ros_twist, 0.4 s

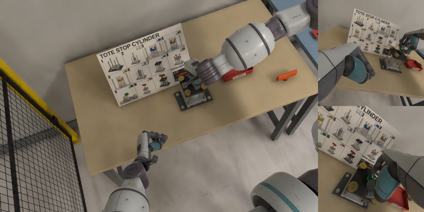R 735 55 157, 0 0 -100, 97 -23 0, 11, tips 25 35 133, 26 77 136, 9 55 83. L 578 315 143, 3 -77 -64, -100 -3 0, 0, tips 12 -55 151, 27 -55 152, 9 -54 92. Base. Camera 121 445 1350, 44 -14 -89, -52 -85 -12

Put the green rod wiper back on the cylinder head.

right_twist: {linear: {x: -0.001, y: -0.003, z: -0.022}, angular: {x: 0.00, y: 0.00, z: 0.01}}
right_gripper: {position: 0.000}
right_thumb: {thumb_x: 0.000, thumb_y: 0.000, thumb_z: 0.000}
right_index: {index_x: 0.000, index_y: 0.000, index_z: 0.000}
right_middle: {middle_x: 0.000, middle_y: 0.000, middle_z: 0.000}
left_twist: {linear: {x: 0.000, y: 0.000, z: 0.000}, angular: {x: 0.00, y: 0.00, z: 0.00}}
left_gripper: {position: 0.000}
left_thumb: {thumb_x: 0.000, thumb_y: 0.000, thumb_z: 0.000}
left_index: {index_x: 0.000, index_y: 0.000, index_z: 0.000}
left_middle: {middle_x: 0.000, middle_y: 0.000, middle_z: 0.000}
cmd_vel: {linear: {x: 0.000, y: 0.000}, angular: {z: 0.000}}
